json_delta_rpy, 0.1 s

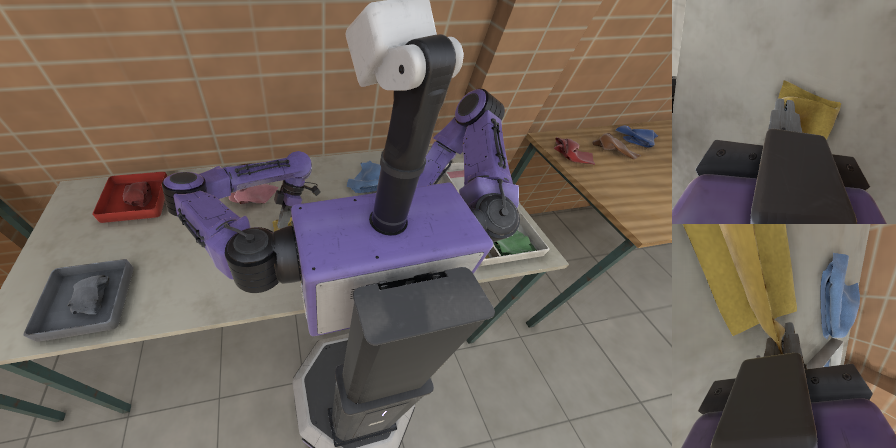R 417 -162 840, 69 -2 -72, 72 -2 69, 6. L 406 185 875, -29 36 -89, 96 13 -26, 2. Base. Camera -283 189 1667, 63 -17 -76, -23 -97 3

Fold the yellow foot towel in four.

{"right": {"grip": 0.05}, "left": {"position": {"x": 0.4, "y": 0.7, "z": 0.9}, "rotation": {"roll": 0.1, "pitch": -0.7, "yaw": -1.5}, "grip": 0.06}}
